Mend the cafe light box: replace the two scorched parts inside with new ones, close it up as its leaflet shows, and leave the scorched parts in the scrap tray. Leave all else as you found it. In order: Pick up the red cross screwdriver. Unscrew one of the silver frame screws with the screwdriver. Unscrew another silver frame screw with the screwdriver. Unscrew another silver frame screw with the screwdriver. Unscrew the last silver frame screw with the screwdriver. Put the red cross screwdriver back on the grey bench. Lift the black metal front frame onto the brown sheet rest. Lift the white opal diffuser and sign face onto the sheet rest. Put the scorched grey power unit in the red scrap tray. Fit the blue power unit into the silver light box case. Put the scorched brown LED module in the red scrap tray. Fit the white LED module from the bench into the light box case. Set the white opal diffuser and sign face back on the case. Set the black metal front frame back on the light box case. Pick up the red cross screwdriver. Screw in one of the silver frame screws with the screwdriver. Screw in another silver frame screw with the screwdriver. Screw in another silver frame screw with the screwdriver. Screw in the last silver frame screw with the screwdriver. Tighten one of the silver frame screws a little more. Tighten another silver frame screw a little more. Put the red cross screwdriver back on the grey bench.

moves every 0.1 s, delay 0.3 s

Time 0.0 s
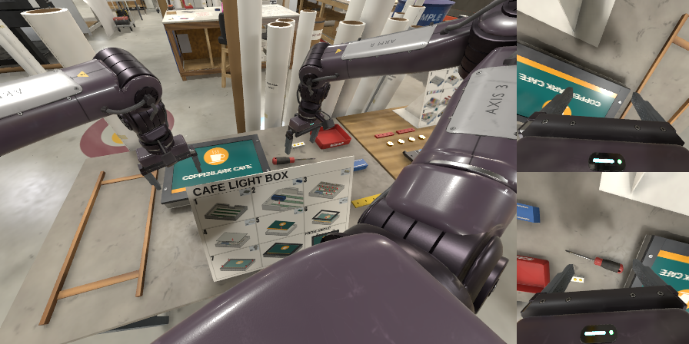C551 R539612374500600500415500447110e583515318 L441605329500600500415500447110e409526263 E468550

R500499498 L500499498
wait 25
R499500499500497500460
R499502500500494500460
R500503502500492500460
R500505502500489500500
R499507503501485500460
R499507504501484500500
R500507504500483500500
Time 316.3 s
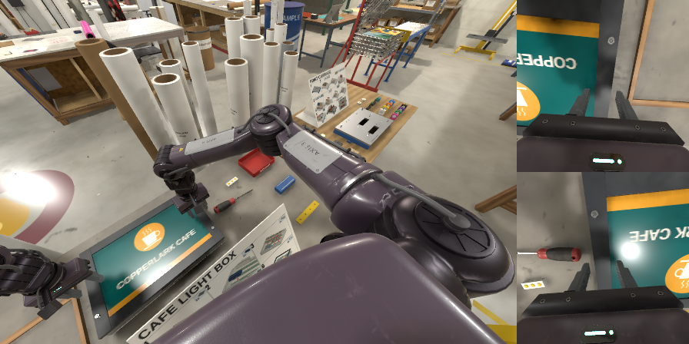C551 R441662330500600500426500433048e509562330 L372663267500600500426500433048e376552204 E468550

L501500501500500501500
hold
hold
R502501499500500500491 L500501500500500500492
R502501500500500500460 L500501500500500500460
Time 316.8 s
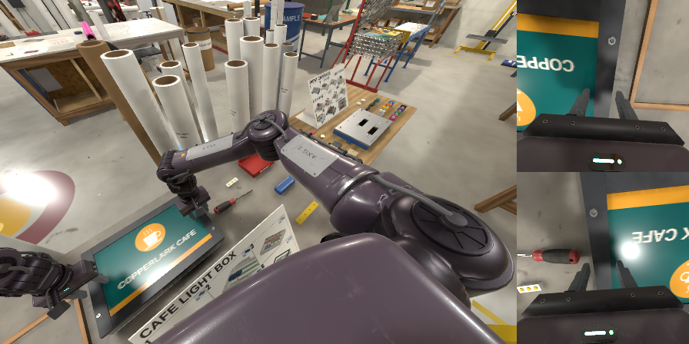C551 R441665330500600500426500433048e508564329 L372665267500600500426499433048e375554205 E468550

R502501500500500500460 L500501500500500500460
R502501500500500500460 L500501500500500501460
R503501501501500499460
L501501499499500501460
R502501499500500500500
hold
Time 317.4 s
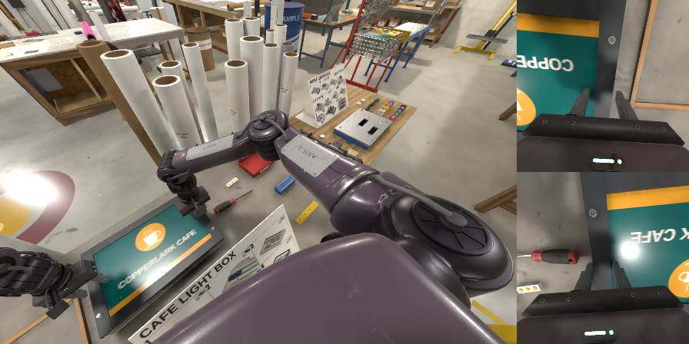C551 R441664331500600500426500433032e508564329 L371665267500600500426500433032e375554205 E468550

hold
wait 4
R501499499 L502499499
R501494499e497494498 L502493499e500494504
R501487499e497488498 L502487499e500487504
R502484499e497487498 L501484500e500486505
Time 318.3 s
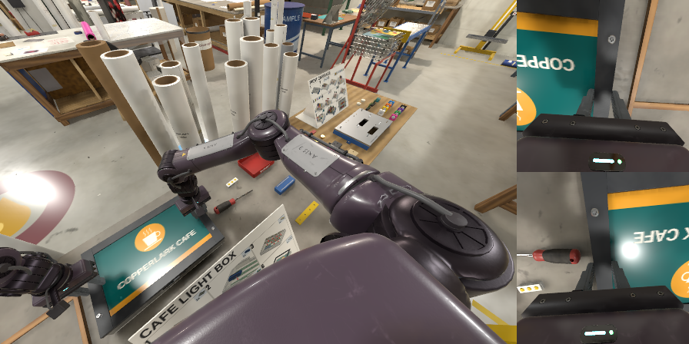C551 R441664331500600500426500433032e509564329 L371665267500600500426500433032e375554205 E468550

R502490498 L502489499
hold
R502498500
R501497500
hold
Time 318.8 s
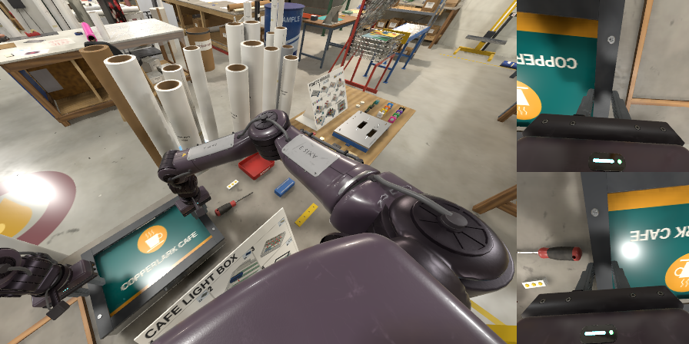C551 R441665330499600500426499433032e509564329 L372665267500600500426500433032e376554205 E468550

hold
E512502
E537506
E570511
E601516
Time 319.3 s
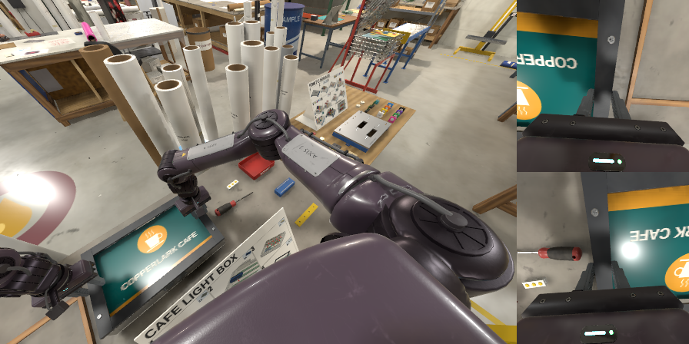C551 R442664331500600500425500434032e510563329 L372665268500600500425500434032e376554206 E469550

E626519
E639521
E641522
E629520
E606517
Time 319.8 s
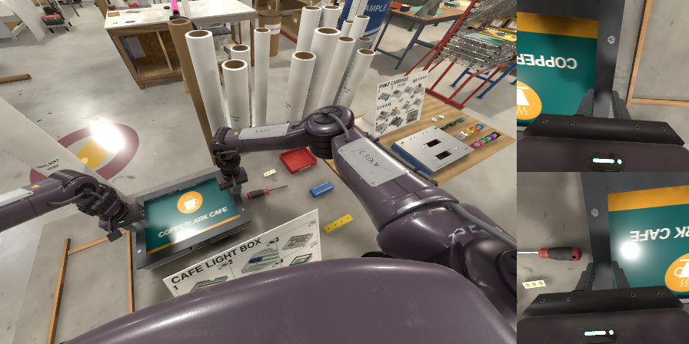C555 R492663347500600500404500474032e552562315 L401663322500600500403500474032e377553264 E495555

E574511
hold
hold
hold
hold
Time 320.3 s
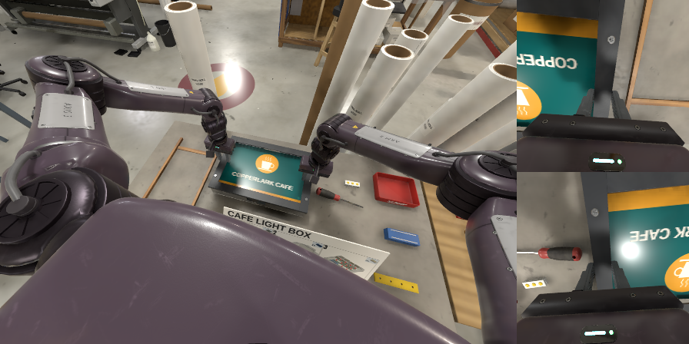C560 R558662332500600500406500533032e590561272 L469662363500600500406500533032e416551330 E529560

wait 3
R500497498 L501497498
R500492498e496494503 L501492498e505493502
R500488499e496489503 L500487498e505488502
R500488498e496490503 L500488498e505489502
hold
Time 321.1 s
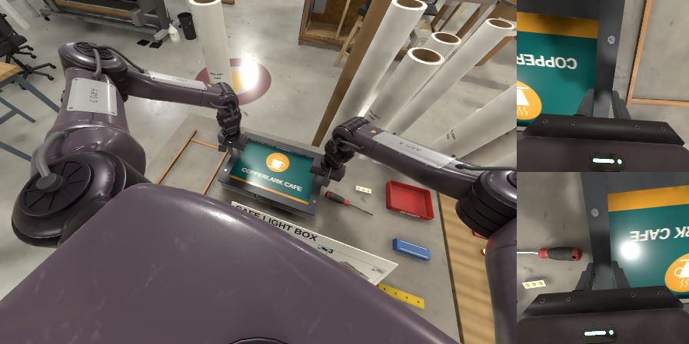C561 R561661330500600500407500537032e591560269 L474662364500600500407500537032e420550333 E532560

hold
hold
hold
hold
R500498498
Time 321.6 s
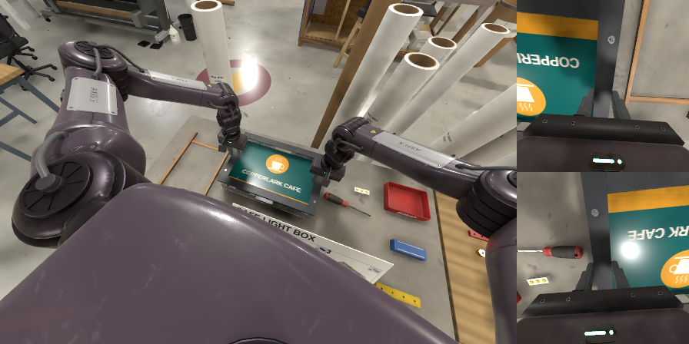C561 R561662330500600500407500537032e591560269 L474662364500600500407500537032e420551333 E532560

B499505502
B498514506
B497523510
B495531514
L496500501 B494538518
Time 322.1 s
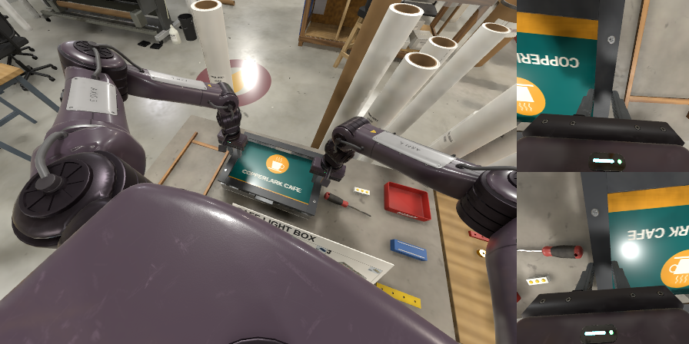C561 R561662331499600500407499536032e588560271 L473661365499600500407499537032e417551334 E532560

B493544521
B493549522
B492552523
B491553524
B491553525
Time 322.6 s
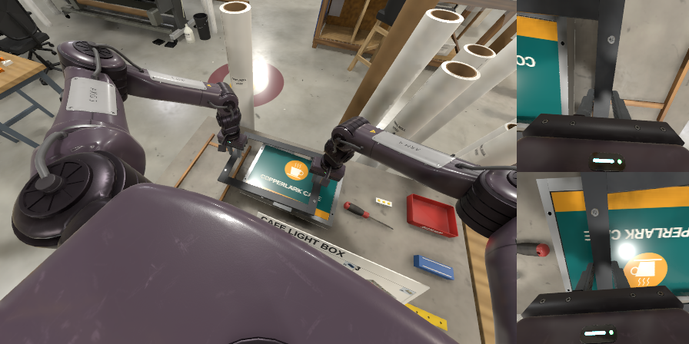C561 R561661330500600500407500537032e587560271 L473662364500600500407500537032e416551333 E532560

B492551524
B492549523
B493545520
B494539517
B495531515
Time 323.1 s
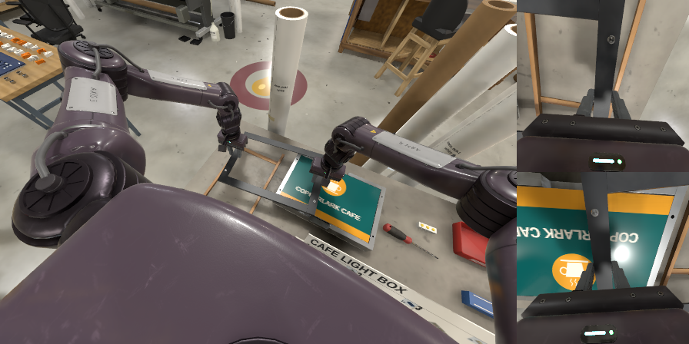C561 R562661330500600500407500537032e589560271 L474662364500600500407500537032e417551333 E532560

B496523511
B498515507
B499507503
hold
hold
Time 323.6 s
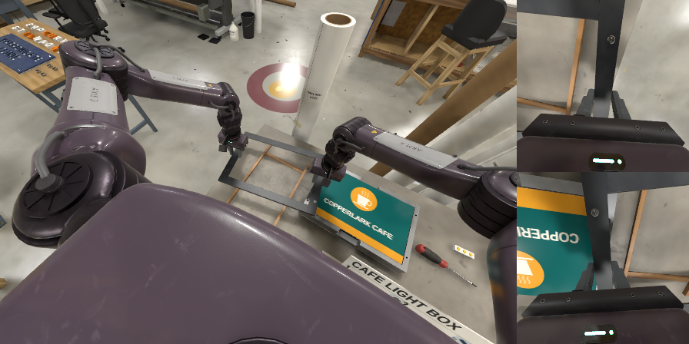C561 R562661330500600500407500537032e592560269 L475662364500600500407500537032e421551333 E532560

hold
hold
hold
L499498501
R499498499500501500500 L500498503500501500500
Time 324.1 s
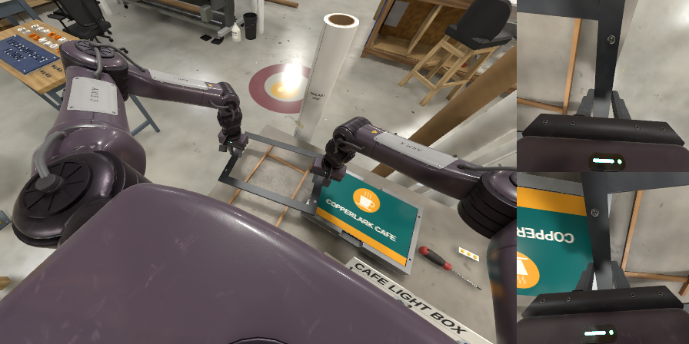C561 R561661330499600500407499537032e590560269 L474661365499600500407499537032e419551333 E532560

R498498499500502500500 L500498507501502501500
R496499500500503500500 L500498510501503500500
R493499501500504500500 L499498513501504500500
R491498502500504500500 L498498516500505500500
R489498503500505500500 L498498519500505500500
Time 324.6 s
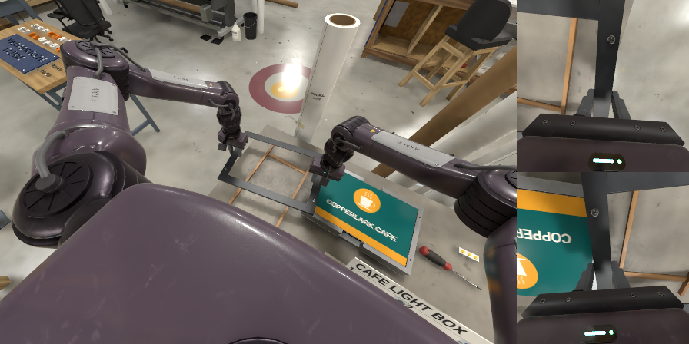C561 R560661331500600500408500539032e590561270 L474662367500600500408500539032e421551334 E532560

R488499503500506500500 L498498520501506501500
R488499502500506500500 L500498519501506501500
R489500501500505500500 L500500517501505500500
R490506503501504500500 L499506514501504500500
R492511504501503500500 L499511512501503500500
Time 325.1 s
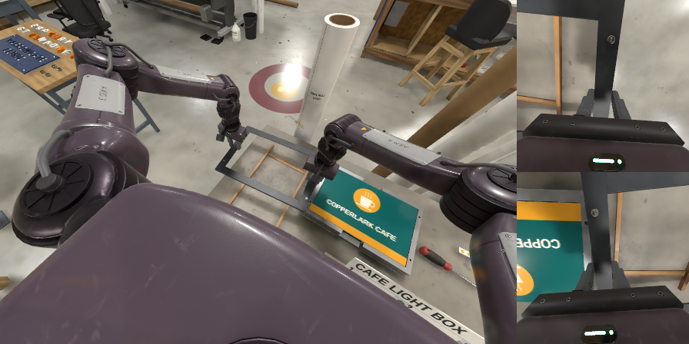C561 R555662333500600500412500548032e586562272 L473662378500600500412499548032e427551336 E532560

R494515503500502500500 L500515507500502500500
R496518500 L501518504
R498518498 L502518501
R498517498 L501516499e515509503
R499513498 L501512498
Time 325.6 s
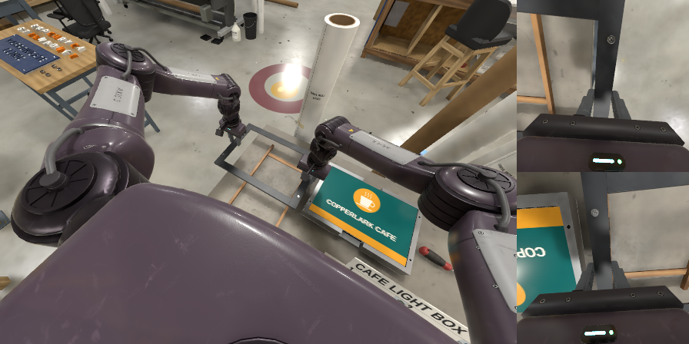C561 R551668335500600500416500554032e579568274 L472668385500600500416500554032e433555338 E532560

R500510497 L501509497
R500506497 L501506498
R499504498 L500503498
L500500498
hold
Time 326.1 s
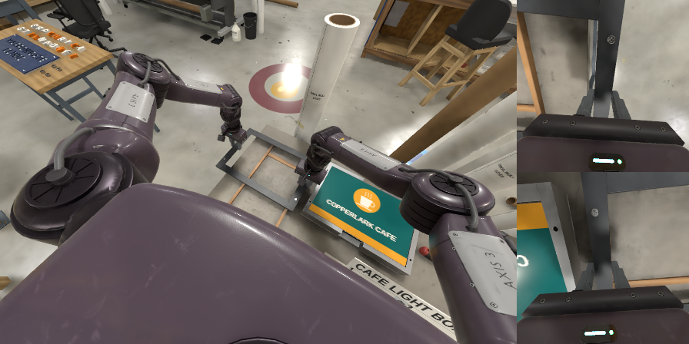C561 R551676335500600500416500554032e576572274 L472676386500600500416500555032e437559338 E532560

hold
R500498497
L502498497
R501498497
R501499496 L502499496
R501499496 L502499496
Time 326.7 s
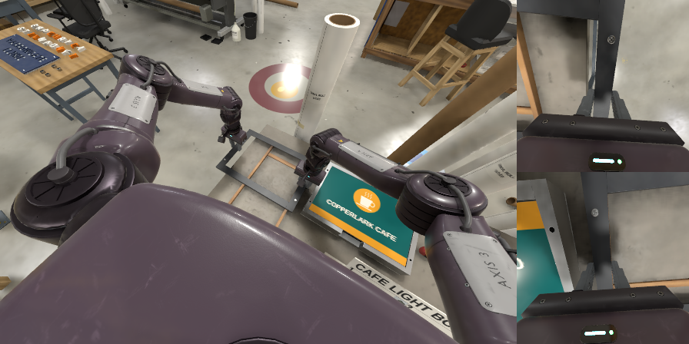C561 R551677335500600500416500554032e576572274 L472677386500600500416500554032e437559338 E532560

R502500496 L503499496
R501501497 L502500497501500500500
R501501497 L502501497
R500501497 L501501497
R500501498501500500500 L501501497
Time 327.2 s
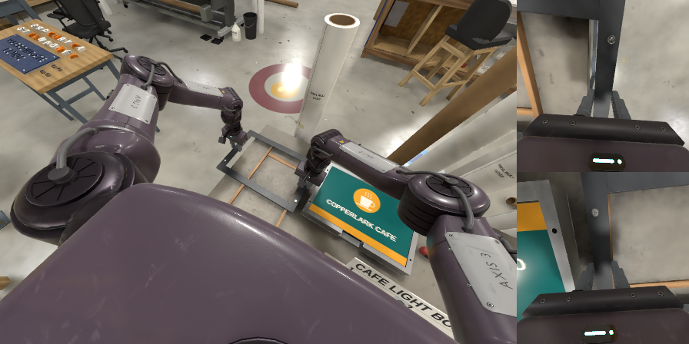C561 R551678334500600500416500554032e576573273 L472678385499600500416499554032e437560338 E532560

hold
R500502498
L501501497
hold
hold
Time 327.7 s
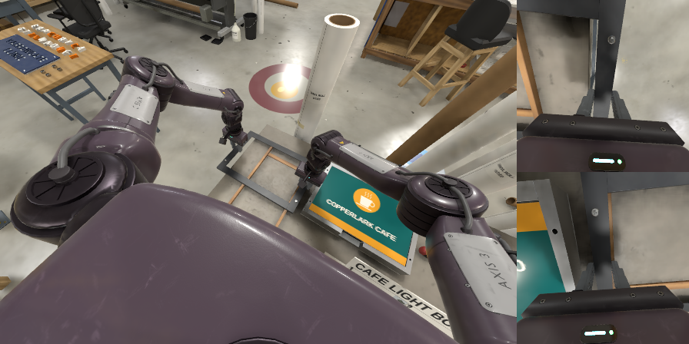C561 R552678335500600500416500554032e576573274 L473679386499600501416499554032e438560339 E532560

R500503498500500500514 L501502497499500499514
hold
hold
hold
hold
hold
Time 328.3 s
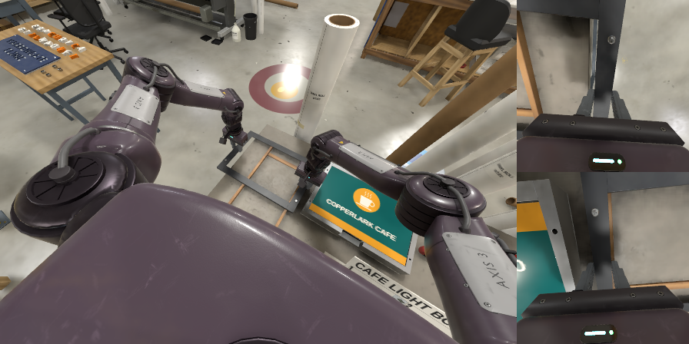C561 R552678335500600500416500554032e576573274 L473679386499600501416499554032e438561339 E532560

hold
R500498497501500500500
hold
hold
hold
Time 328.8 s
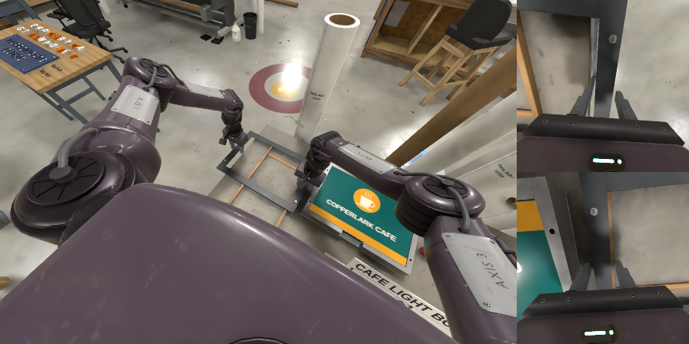C561 R551679334500600501416499554046e576574273 L473679385500600500416500554046e438561338 E532560

hold
hold
R501499497
hold
hold
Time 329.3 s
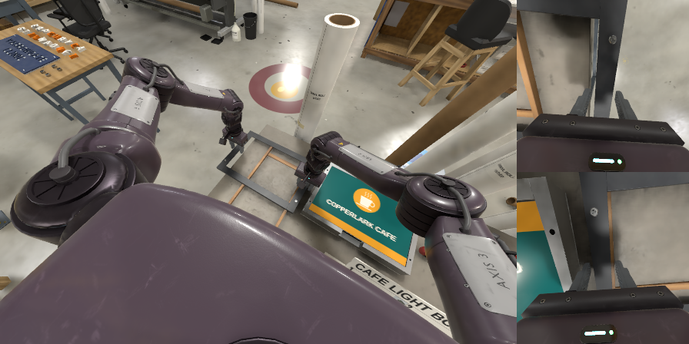C561 R551679334500600501416499554046e576574273 L473679385500600500416500554046e438561338 E532560

hold
R501496498 L500496499
R500492498 L499493498
R500487498e500491503 L500488498
R500484498500500500506 L500485497501500500506
R501486498 L500487498
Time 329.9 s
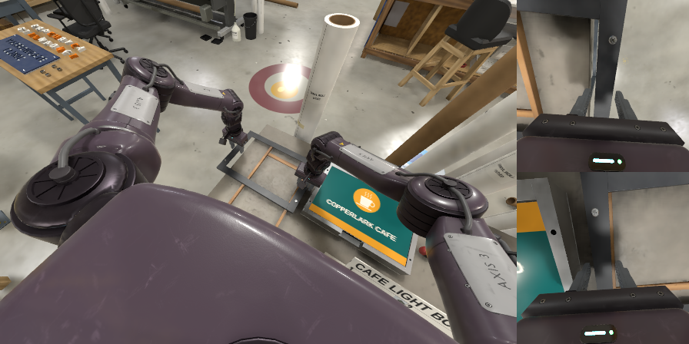C561 R551678334500600501416499554046e577573273 L473679385500600500416500554046e437560338 E532560

R501489497 L500491498
R500488498 L500491499
R499484498 L500489499
R497480496500498500497 L502485498500500500497
R495478495500494500500 L505482497
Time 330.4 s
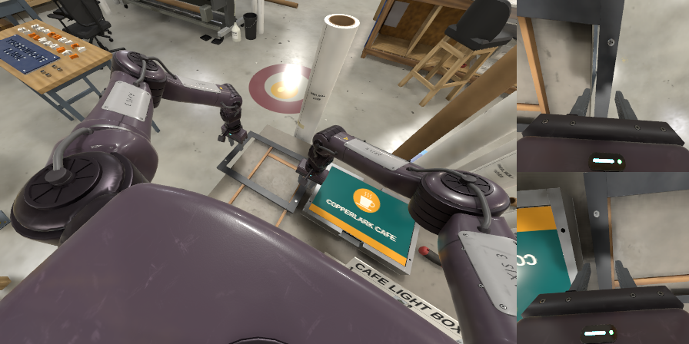C561 R551671334500600501416499554052e580568273 L472673385500600501416500554052e434557338 E532560

R493480494500483499500 L510481497
R492482493501472499500 L514483497
R490484492501468499500e500482503 L517485497
R489486491500468500500 L518487497
R488487491500468500500 L519487497e517495504
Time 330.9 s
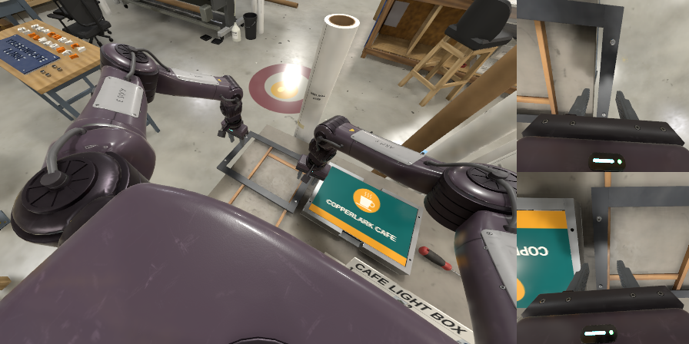C561 R549662333500600501407500538049e584562274 L476665385500600501416500554049e433553338 E532560

R488487491501468499500 L519488496
R488489491501467499500 L519489496
R487493490500467499500 L518490496
R488493492501468498500 L520488497
R487495491501468498500 L520489497
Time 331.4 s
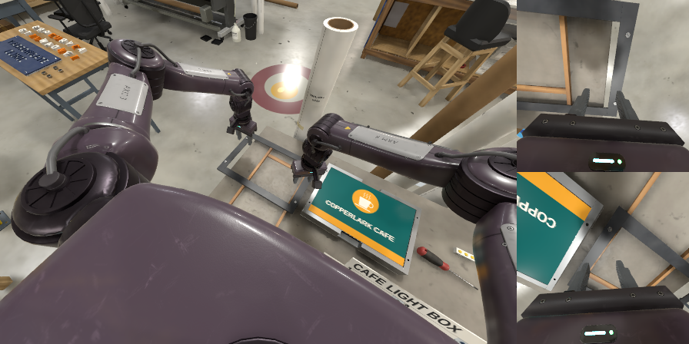C561 R541656328500600503405501470049e583554275 L486660383500600501416500554049e438553339 E532560

R487496491501468499500 L521490497
R487497490500468499500 L520491496
R487497491500468498500e489488504 L520492496
R488497491501468498500 L520493497e522498502
R487496491501468498500 L520493497499498501500
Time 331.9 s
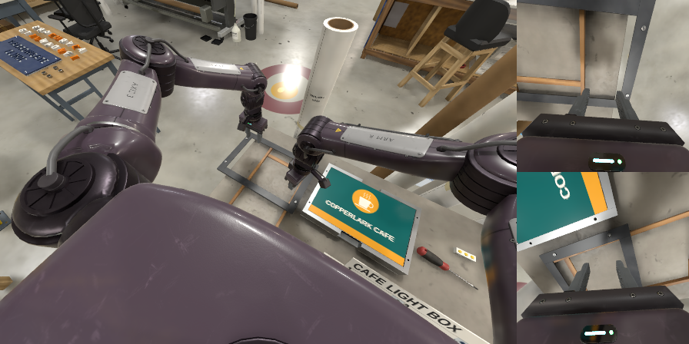C561 R535654325501600504435504424049e580548276 L497655383500600501416500554049e445551341 E532560

R487496492500468498500 L523493497499496501500
R488499490500468498500 L521497494498495501500
R488497491500468498500 L521495495498495501500
R487497491500468498500 L521497495498495501500
R487497491500468498500e492499501 L521498496498494501500
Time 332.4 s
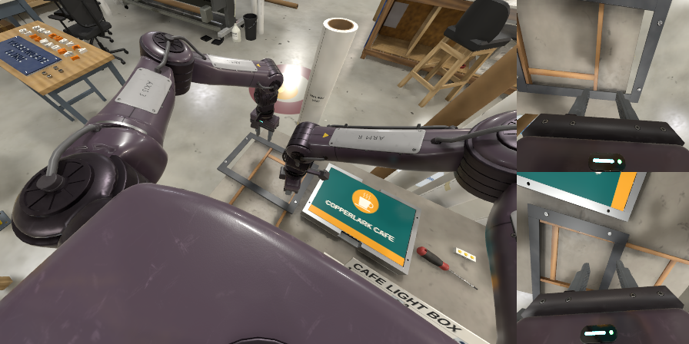C561 R527653320502600506498506400049e574541278 L509652382499600499413500550049e456551341 E532560

R488497491501468497500 L520497496498494501500e528505496
R488497491500468497500e496504501 L521496496499495501500
R488496491500468497500 L522496496499495501500
R487497492500468497500e494503503 L522499496498495501500
R487499491500470497500 L519502495498495501500
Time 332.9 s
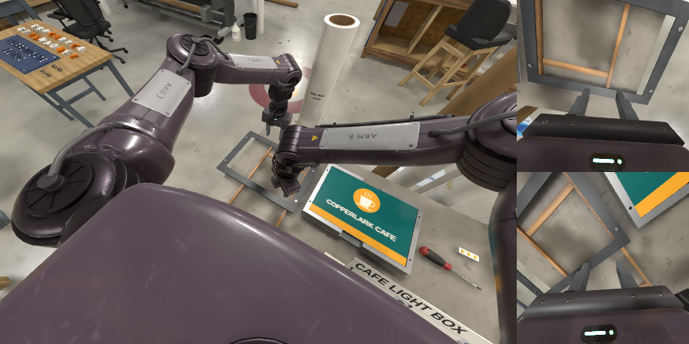C561 R520648316503600507556504418049e570536278 L521647380497600495409500541049e469549340 E532560

R489498493500474498500e496503501 L517499496499495500500
R492498494500478498500e499505501 L513500496499496500500
R493498494500483498500 L510499497499497501500
R495498495500488499500 L508499496
R498499497500492500500 L504499495500499500500
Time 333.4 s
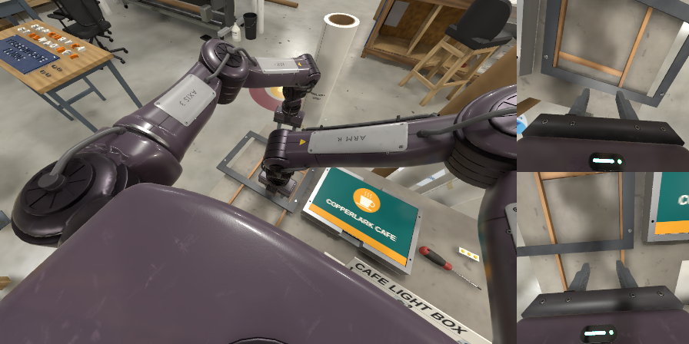C561 R514648313503600509589501454049e567537280 L530648380497600491406500533049e483553335 E532560

R500499498
L499499498
L499499497
hold
hold
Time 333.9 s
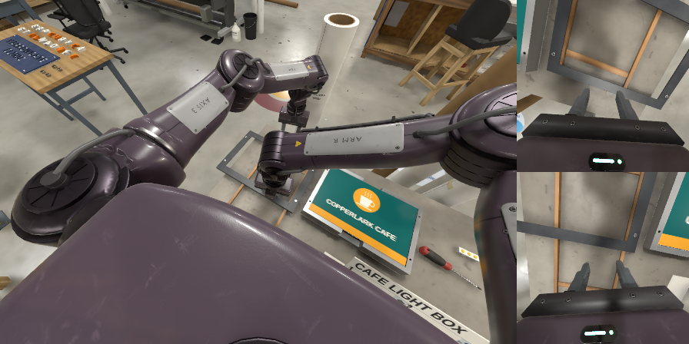C561 R512648311503600509595500470049e566537280 L533649380497599490405500530049e488555333 E532560

R500499498
hold
L498499496
L497499495
hold
hold
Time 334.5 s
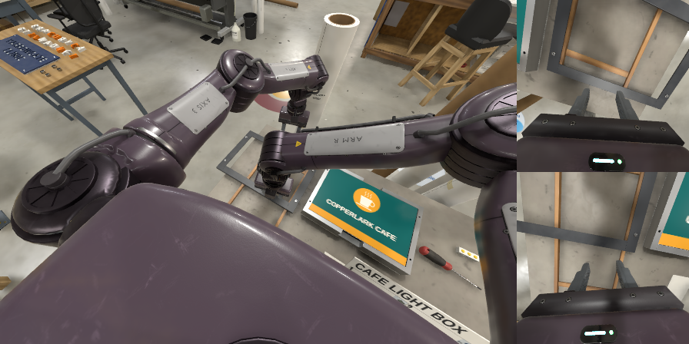C561 R512647311503600509595500470049e566537280 L533649379497599490405500530049e488555333 E532560

hold
B500498499
B502491493
B504479484
B505465474
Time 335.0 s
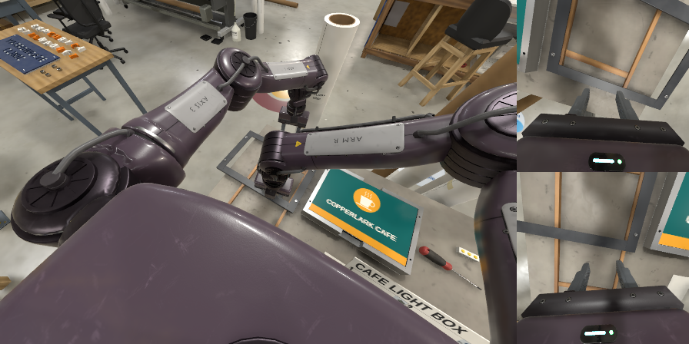C561 R512647311503600509595500470049e566537280 L533649379497599490405500530049e487554333 E532560

B506454466
B507446459
B508441456
B508440455
B508443457
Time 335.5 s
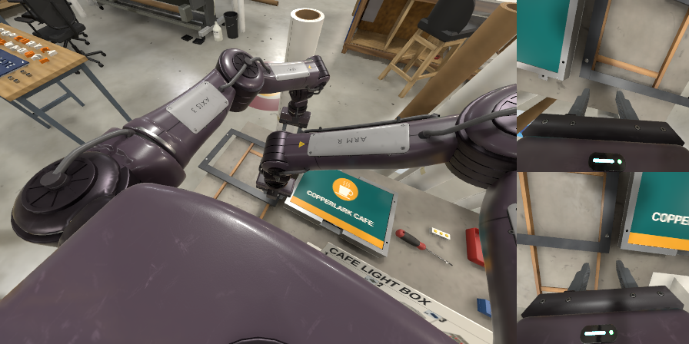C561 R513647311503600509595500470049e568536278 L535649378496599490405500530049e489554332 E532560

B507449461
B506457467
B504467475
B503479484
hold
